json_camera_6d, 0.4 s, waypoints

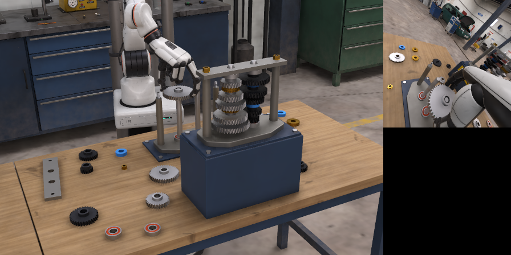R -48 -140 1819, 2 90 43, 91 16 -38, 100, tips 21 7 177, 34 127 179, 9 128 178, -15 61 79, -32 60 72. Base. Camera 1676, -2 -90 -43
{"arm": {"position": [-0.048, -0.140, 1.819], "rotation": [0.408, -0.395, 0.823, 0.913, 0.160, -0.376], "gripper": 0.100, "thumb": [0.021, 0.007, 0.177], "index": [0.034, 0.127, 0.179], "middle": [0.009, 0.128, 0.178], "ring": [-0.015, 0.061, 0.079], "little": [-0.032, 0.060, 0.072]}, "base": [0.000, 0.000, 0.000]}

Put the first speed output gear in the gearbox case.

{"arm": {"position": [-0.048, -0.132, 1.822], "rotation": [0.416, -0.390, 0.821, 0.909, 0.155, -0.387], "gripper": 0.086, "thumb": [0.024, 0.045, 0.174], "index": [0.032, 0.110, 0.179], "middle": [0.009, 0.108, 0.176], "ring": [-0.015, 0.062, 0.079], "little": [-0.031, 0.060, 0.072]}, "base": [0.000, 0.000, 0.000]}
